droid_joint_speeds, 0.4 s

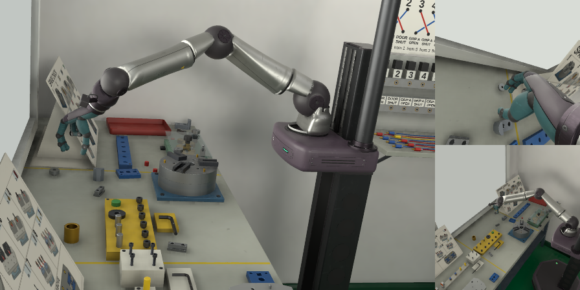R joints 5 65 36 51 108 -58 -105, 780 61 99, -2 0 -100, 82 -57 -1, 44, tips 15 17 125, 23 77 125, 6 77 126, -10 40 66, -21 39 60. Torso joints 705. Base. Camera 806 1627 631, -26 -92 -30, -97 23 11

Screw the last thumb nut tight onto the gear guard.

[-0.06, 0.38, 0.03, -0.56, 0.01, 0.03, -0.30, 0.53, 0.000, 0.000, 0.000, 0.000, 0.000, 0.000, 0.000, 0.000, 0.000, 0.000, 0.000, 0.000, 0.000, 0.000, 0.000, 0.000, 0.000, 0.000, 0.000]
